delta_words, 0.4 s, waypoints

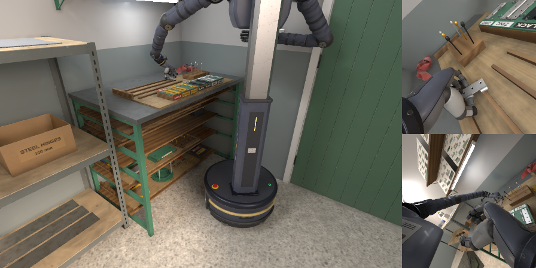R 292 93 1555, -61 -9 -79, -79 1 61, 45, tips 15 17 124, 21 77 125, 4 77 125, -12 78 122, -27 80 109. L -221 436 1729, 5 100 -6, -77 0 -64, 17, tips 17 -24 106, 17 -68 108, 6 -44 65, -10 -41 58, -22 -41 53. Base. Camera 1314, 1 46 89, 100 -1 0

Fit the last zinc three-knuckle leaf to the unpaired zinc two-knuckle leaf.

R left 1 away 1 tipaway 0 open 1t500499500i500501500m500500500r500500500l500500500 L right 5 up 20 near 2 tipaway 0 close 15t500497499i501505498m500500502r500500502l500500501 B500500500
